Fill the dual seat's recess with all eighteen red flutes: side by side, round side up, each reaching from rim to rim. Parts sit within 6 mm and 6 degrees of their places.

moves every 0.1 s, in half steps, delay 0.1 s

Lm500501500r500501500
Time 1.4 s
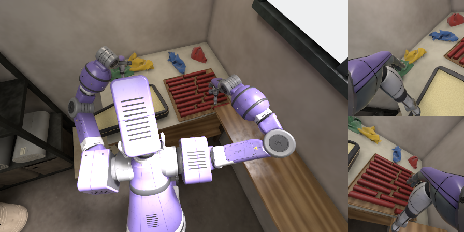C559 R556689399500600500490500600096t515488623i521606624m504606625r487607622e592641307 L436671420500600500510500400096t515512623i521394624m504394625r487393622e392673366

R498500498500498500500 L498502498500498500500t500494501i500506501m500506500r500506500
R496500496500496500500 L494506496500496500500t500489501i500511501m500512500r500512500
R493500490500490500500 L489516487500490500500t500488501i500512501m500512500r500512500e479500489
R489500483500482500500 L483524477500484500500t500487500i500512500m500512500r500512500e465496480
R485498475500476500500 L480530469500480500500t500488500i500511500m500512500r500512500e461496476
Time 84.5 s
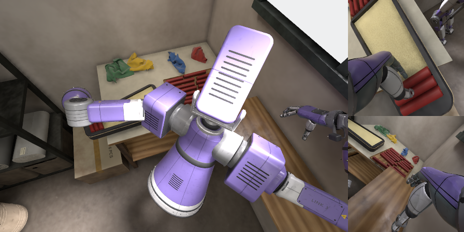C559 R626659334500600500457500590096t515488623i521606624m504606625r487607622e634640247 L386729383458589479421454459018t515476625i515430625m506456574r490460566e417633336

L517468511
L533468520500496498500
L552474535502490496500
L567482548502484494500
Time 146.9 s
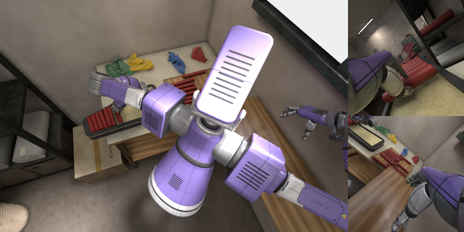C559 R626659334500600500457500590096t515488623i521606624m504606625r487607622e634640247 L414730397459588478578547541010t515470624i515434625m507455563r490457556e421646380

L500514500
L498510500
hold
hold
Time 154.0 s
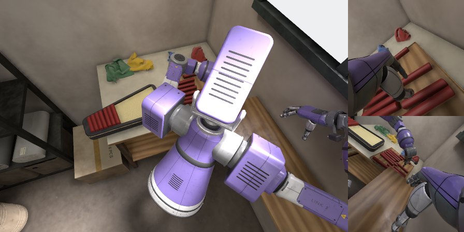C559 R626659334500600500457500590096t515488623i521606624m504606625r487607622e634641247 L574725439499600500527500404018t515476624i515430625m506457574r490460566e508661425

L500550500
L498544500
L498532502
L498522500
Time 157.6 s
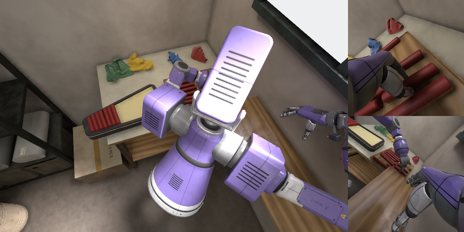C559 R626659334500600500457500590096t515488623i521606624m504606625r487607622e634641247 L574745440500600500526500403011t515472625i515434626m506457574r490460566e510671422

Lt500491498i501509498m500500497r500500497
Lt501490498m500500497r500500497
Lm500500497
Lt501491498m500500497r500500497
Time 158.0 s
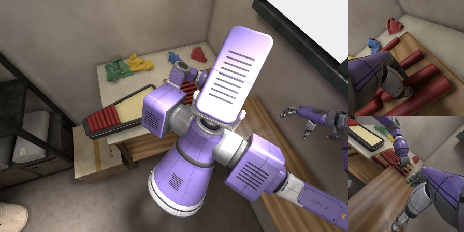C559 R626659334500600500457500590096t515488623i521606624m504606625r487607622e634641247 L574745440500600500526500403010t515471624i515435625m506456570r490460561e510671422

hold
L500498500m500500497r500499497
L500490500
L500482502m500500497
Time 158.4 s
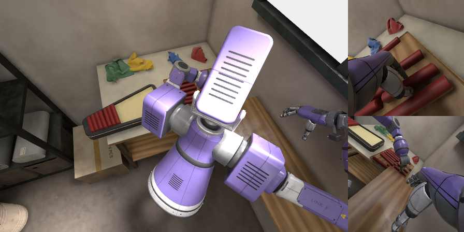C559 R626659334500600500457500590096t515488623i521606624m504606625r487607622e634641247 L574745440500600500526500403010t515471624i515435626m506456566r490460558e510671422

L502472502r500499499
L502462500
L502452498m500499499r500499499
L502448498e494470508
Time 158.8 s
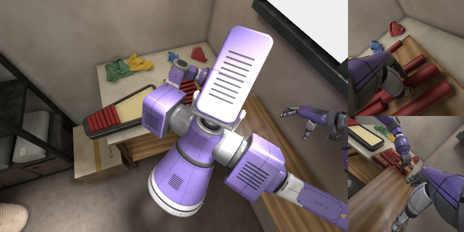C559 R626659334500600500457500590096t515488623i521606624m504606625r487607622e634641247 L574739440500600500526500403010t515471624i515435626m507456564r490458557e509668423

L502444498
L498444500m500499499r500499499
L490448503
L479452509500498500500
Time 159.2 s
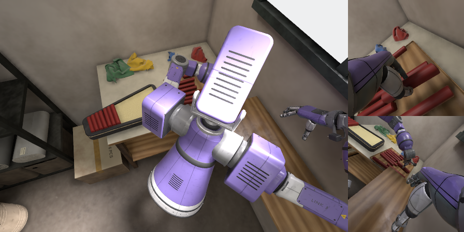C559 R626659334500600500457500590096t515488623i521606624m504606625r487607622e634641247 L574726440500600500526500403011t515471624i515435626m507455563r490457555e507661425

L459464518500490500500e465476510
L438478527504482500500
L420490532504476502500
L408496535504474502500
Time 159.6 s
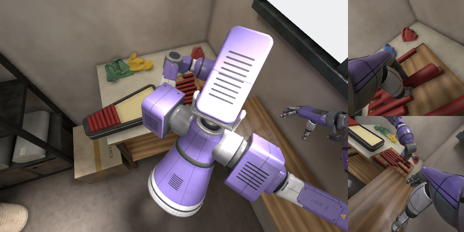C559 R626659334500600500457500590096t515488623i521606624m504606625r487607622e634641247 L562720445500600502536502407011t515471624i515435626m507455562r490457555e498658427

L398498532504472502500e430492500
L394500530506472504500
L396500526506472504500
L397504522504472504500
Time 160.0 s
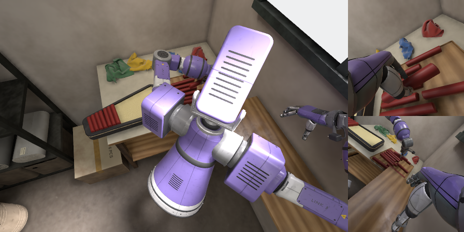C559 R626659334500600500457500590096t515488623i521606624m504606625r487607622e634640247 L541720451497600505554506416011t515471624i515435626m507455562r490457555e482657426

L403500517504472504500
L401500509506472504500e439492487
L400500504506472506500
L398502504504472506500
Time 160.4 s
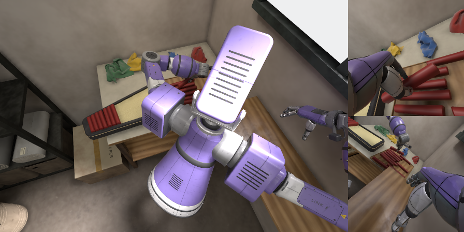C559 R626659334500600500457500590096t515488623i521606624m504606625r487607622e634641247 L522720454494600508568510427011t515471624i515435626m507455562r490457555e472657424

L400502500504470504500
L396500494504470504500
L398498488504470506500
L399500484504470506500
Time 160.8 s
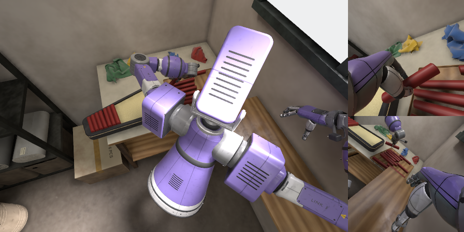C559 R626659334500600500457500590096t515488623i521606624m504606625r487607622e634641247 L501720453489599509581514443011t515471624i515435626m507455562r490457555e459656419

L399504476502470506500
L397504472502470508500
L399502470502468508500
L406498469502468506500
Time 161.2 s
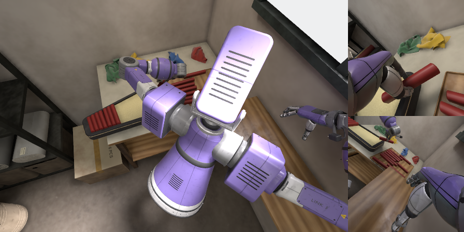C559 R626659334500600500457500590096t515488623i521606624m504606625r487607622e634641247 L477721448482598507592519465011t515471624i515435626m507455562r490457555e444654410

L406498465502468506500
L408500459502468508500
L409500451502468508500
L411498445502468508500
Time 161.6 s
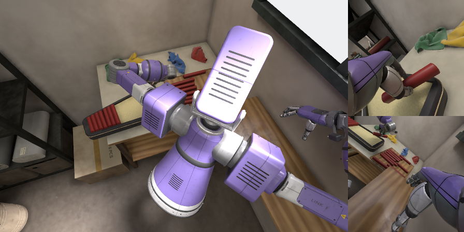C559 R626659334500600500457500590096t515488623i521606624m504606625r487607622e634641247 L460721440477597504596524484011t515471624i515435626m507455562r490457555e436651403

L413498439500468508500
L415500437500466508500e461484450
L419502435498466508500
L426502434498466508500
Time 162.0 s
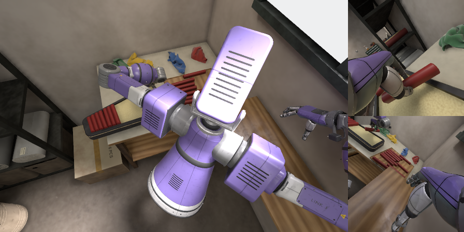C559 R626659334500600500457500590096t515488623i521606624m504606625r487607622e634641247 L442721427471596499596529507011t515471624i515435626m507455562r490457555e428647393

L430502428498466508500e473486452
L438502428500466506500
L444502429498466506500
L450504433496468508500
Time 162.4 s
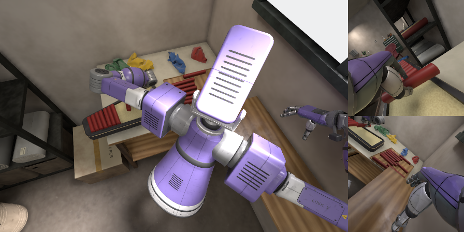C559 R626659334500600500457500590096t515488623i521606624m504606625r487607622e634640247 L427721412468594490589533530011t515471624i515435626m507455562r490457555e422644382

L461508446496474506500
L470514458498480504500
L483522473e498504492
Re502506502 L493526484
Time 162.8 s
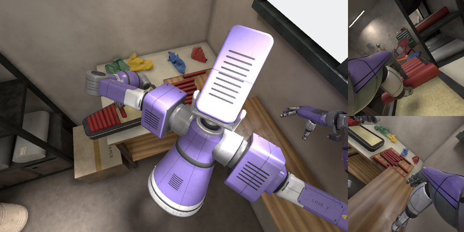C559 R626659334500600500457500590096t515488623i521606624m504606625r487607622e634640247 L420723401467593483582537544011t515471624i515435626m507455562r490457555e420642377

L496524492
L498516500500500500500
L498512500
hold
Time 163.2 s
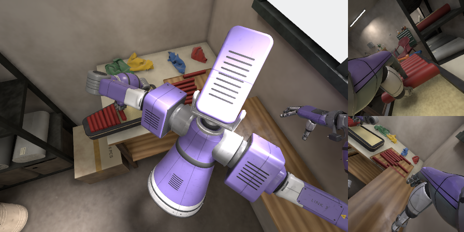C559 R626659334500600500457500590096t515488623i521606624m504606625r487607622e634641247 L419728400467593483582537544011t515471624i515435626m507455562r490457555e421643379

L500500500
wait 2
L500502500
L500506500e498510498
Re500500500 L500512500
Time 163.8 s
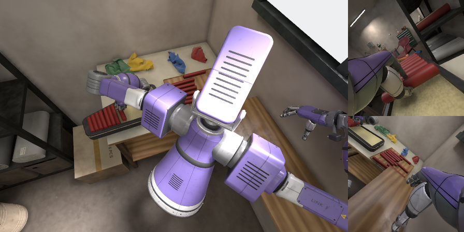C559 R626659334500600500457500590096t515488623i521606624m504606625r487607622e634640247 L419728400467593483582537544011t515471624i515435626m507455562r490457555e421644379

L500516502
L500518500e500516500
L500516500
L500514500e496512496
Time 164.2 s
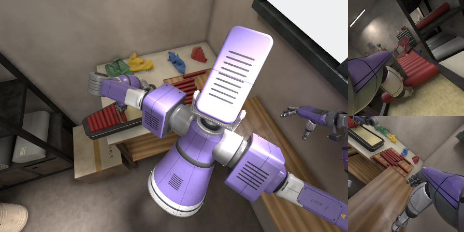C559 R626659334500600500457500590096t515488623i521606624m504606625r487607622e634641247 L419732400467593483582537544011t515471624i515435626m507455562r490457555e421646379

L500508500
L500504500502502498500
hold
L500500500500500500500
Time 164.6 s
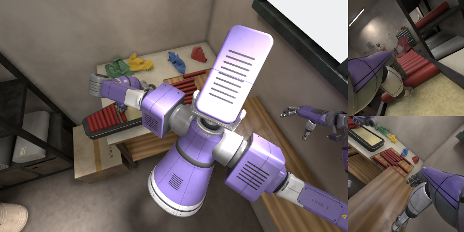C559 R626659334500600500457500590096t515488623i521606624m504606625r487607622e634640247 L419733400467593484582536544011t515471624i515435626m507455562r490457555e420648378

hold
hold
L500498498t500494499i501507498
L500494498t500498500i500502500
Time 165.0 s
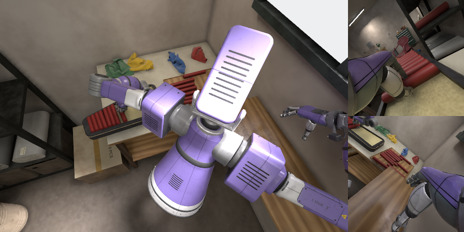C559 R626659334500600500457500590096t515488623i521606624m504606625r487607622e634640247 L419733400467593483582537544011t515471624i515435625m507455562r490457555e421648379

L500494498t500501500i500499500
L500494500i500498500
Lt500502500i500498500
Lt500502500i500498500
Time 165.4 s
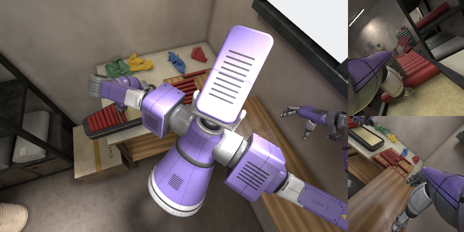C559 R626659334500600500457500590096t515488623i521606624m504606625r487607622e634640247 L419732400467593483582537544014t515473624i515433626m507455562r490457555e420648378

Lt500503500i500496500m500501502r500501502
Li500497500m500502506r500501505
Lm500502507r500503506
Lm500501507r500502506
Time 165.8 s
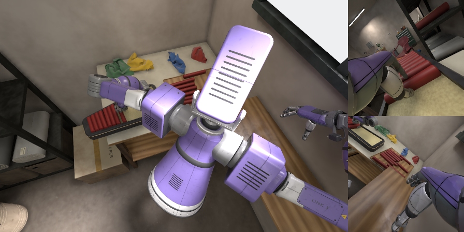C559 R626659334500600500457500590096t515488623i521606624m504606625r487607622e634640247 L419732400467593483582537544017t515476624i515430626m507456566r490458559e420648378

L498498500m500500503r500501505
L496496500m500500502r500500504
L494496498m500500502e500488500
L492496496
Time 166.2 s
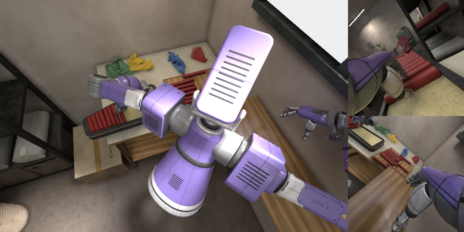C559 R626659334500600500457500590096t515488623i521606624m504606625r487607622e634640247 L418731400467593483582537544017t515476624i515430626m507457571r490460565e420648377

L492496496m500500502
L490498495m500499502
L490500493
L490500493
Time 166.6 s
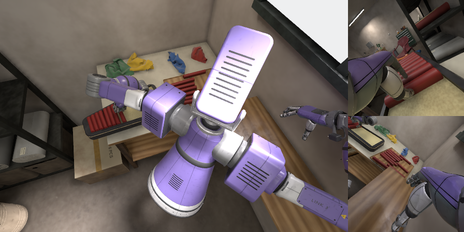C559 R626659334500600500457500590096t515488623i521606624m504606625r487607622e634640247 L416731399467593483582537544018t515476624i515430626m507456574r490460566e420645376

L492498496
L494498498
L496500500
hold
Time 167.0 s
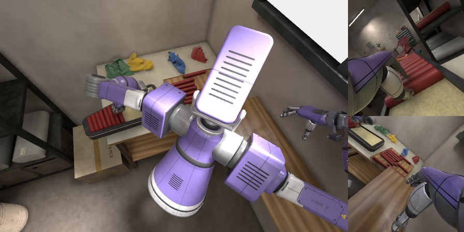C559 R626659334500600500457500590096t515488623i521606624m504606625r487607622e634640247 L415731398467593483582537544018t515476624i515430626m507456574r490460566e419645375

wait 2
L502498500
L504494502
L504484502
L504476504
